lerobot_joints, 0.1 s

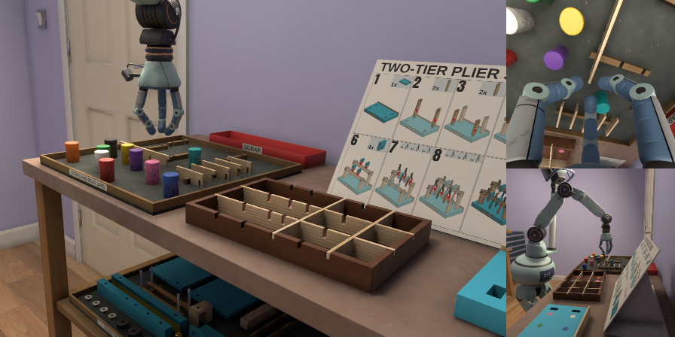R joints -33 24 100 -8 49 32, 400 270 95, 0 -1 -100, 99 11 0, 23, tips 0 -20 146, 17 10 146, -17 10 147. Torso joints 230. Base. Camera 84 -712 280, 48 84 -26, 87 -49 4
{"j1.pos": -33.4, "j2.pos": 24.0, "j3.pos": 99.9, "j4.pos": -7.5, "j5.pos": 48.5, "j6.pos": 31.8, "grip.pos": 16, "thumb_x.pos": 0.0, "thumb_y.pos": -19.8, "thumb_z.pos": 146.1, "index_x.pos": 17.1, "index_y.pos": 9.8, "index_z.pos": 146.5, "middle_x.pos": -16.7, "middle_y.pos": 9.5, "middle_z.pos": 146.8, "t1.pos": 230.0, "forward.pos": 0.0, "left.pos": 0.0, "turn_left.pos": 0.0}

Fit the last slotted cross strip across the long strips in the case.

{"j1.pos": -38.0, "j2.pos": 26.7, "j3.pos": 96.2, "j4.pos": -7.6, "j5.pos": 49.8, "j6.pos": 28.8, "grip.pos": 16, "thumb_x.pos": 0.0, "thumb_y.pos": -19.5, "thumb_z.pos": 146.1, "index_x.pos": 17.6, "index_y.pos": 9.6, "index_z.pos": 146.3, "middle_x.pos": -16.9, "middle_y.pos": 9.8, "middle_z.pos": 146.3, "t1.pos": 230.0, "forward.pos": 0.0, "left.pos": 0.0, "turn_left.pos": 0.0}
